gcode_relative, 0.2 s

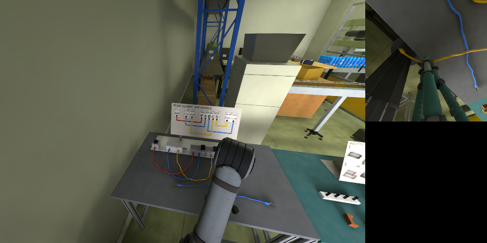R 328 61 64, 0 1 -100, 100 8 0, 9. Base. Camera 27 184 855, 80 14 -58, 17 -99 0

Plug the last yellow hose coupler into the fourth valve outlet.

G91 G1 X6.8 Y7.7 Z29.4 A2.6 B1.7 C-7.4 S7.2
